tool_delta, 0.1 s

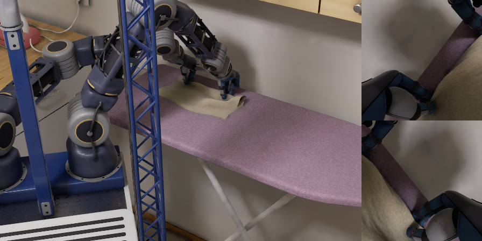R 125 1014 1686, 0 100 1, 56 0 83, 6, tips 12 23 104, 20 41 105, 5 43 105, -9 34 56. L 1 1013 1778, 0 100 0, -62 0 -78, 1, tips 13 -29 105, 21 -42 105, 6 -45 106, -8 -34 56. Camera 1906, -1 55 83, 100 3 0

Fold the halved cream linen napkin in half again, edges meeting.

R501497502500500500501t500495501i500498499m500495500r500500500 L500502504500499500499t500498499i499503499m499507499r500500500
